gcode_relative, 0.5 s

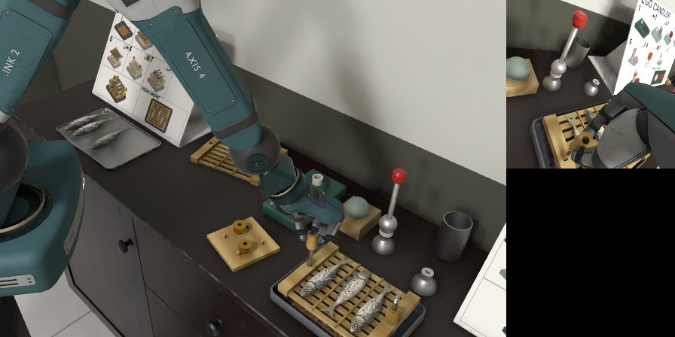R 548 -6 970, -1 18 -98, 95 -30 -7, 7, tips 15 31 124, 16 60 126, 7 45 63. Base. Camera 343 -625 1597, 12 79 -60, 99 -15 1

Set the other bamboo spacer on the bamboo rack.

G91 G1 X-1.3 Y0.3 Z-21.2 A0.0 B0.0 C0.0 S0.0
